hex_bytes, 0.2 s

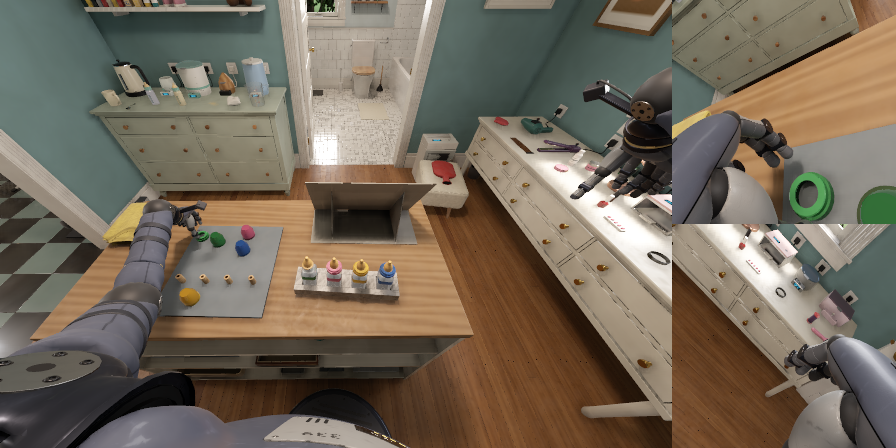R 556 300 370, 0 100 0, 97 0 23, 96, tips 15 -12 123, 21 106 124, 4 106 125, -13 107 122, -28 104 102. L -530 645 561, 0 100 1, 37 1 -93, 57, tips 15 -10 124, 24 -83 125, 6 -83 125, -10 -40 66, -21 -39 59. Base. Camera 706, 0 74 67, 100 0 0

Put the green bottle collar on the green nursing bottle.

8008008008008008000008008008008008008008008008008008008008008008008038069117FF8017F167A800800800800800800800800800800800800800800800800800800
